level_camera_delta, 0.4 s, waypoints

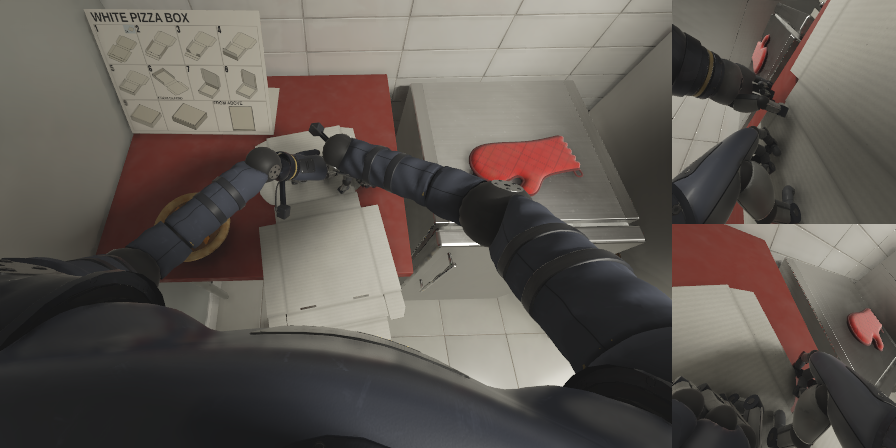R 50 707 430, -15 98 -12, 76 19 62, 28, tips 16 17 107, 16 77 107, 6 44 74, -10 40 66, -22 39 59. L -62 700 448, -9 92 39, -97 0 -23, 28, tips 16 -17 106, 16 -77 107, 6 -43 74, -10 -40 66, -21 -39 60. Base. Head 11 66. Camera 1573, 0 91 41, 100 0 0

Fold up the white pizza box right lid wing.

R500500500500500500499t500500499i500499500m500500500r500500500l500500500 L505528500501500500501t500500500i499499501m500500499r500500499l500500500 B500500500
